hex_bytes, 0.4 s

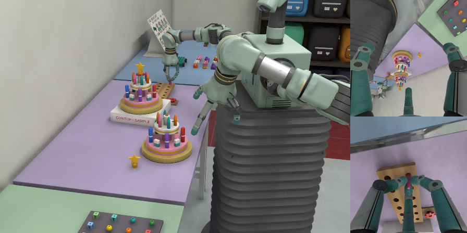R -24 769 2140, -1 100 0, 63 1 -78, 7, tips 0 -11 146, 10 6 146, -10 6 146. L 102 489 1047, -20 91 37, -55 21 -81, 142, tips 0 82 147, 71 -41 147, -71 -41 147. Base. Camera 831, 0 43 90, 100 -1 0

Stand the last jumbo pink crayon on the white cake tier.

73D8F544B7FB80177CFFF8008008008008008008008008007FD7FD800800800800000800800800800800800800800800800800800
